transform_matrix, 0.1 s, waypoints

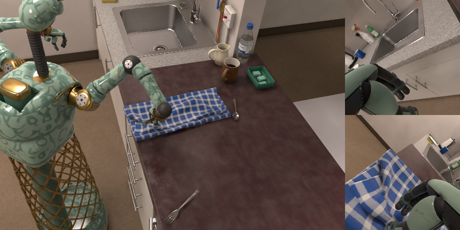R 202 -416 33, 0 0 -100, 72 70 0, 21, tips 12 23 104, 18 56 105, 3 56 105. L 345 189 103, 0 1 -100, -98 17 0, 22, tips 13 -22 105, 18 -57 106, 4 -57 106. Camera -709 -927 1173, 63 30 -72, 48 -88 5
right matrix: -0.699 0.715 0.004 0.202 0.715 0.699 0.001 -0.416 -0.002 0.003 -1.000 0.033; gripper: 0.021; thumb: 0.012 0.023 0.104; index: 0.018 0.056 0.105; middle: 0.003 0.056 0.105
left matrix: -0.173 -0.985 0.002 0.345 -0.985 0.173 0.005 0.189 -0.005 -0.001 -1.000 0.103; gripper: 0.022; thumb: 0.013 -0.022 0.105; index: 0.018 -0.057 0.106; middle: 0.004 -0.057 0.106

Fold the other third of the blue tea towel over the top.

right matrix: -0.709 0.705 -0.004 0.201 0.705 0.709 -0.002 -0.413 0.001 -0.004 -1.000 0.056; gripper: 0.020; thumb: 0.013 0.022 0.104
left matrix: -0.186 -0.982 0.005 0.345 -0.982 0.186 0.006 0.190 -0.006 -0.004 -1.000 0.103; gripper: 0.023; thumb: 0.012 -0.021 0.105; index: 0.018 -0.057 0.105; middle: 0.004 -0.056 0.106
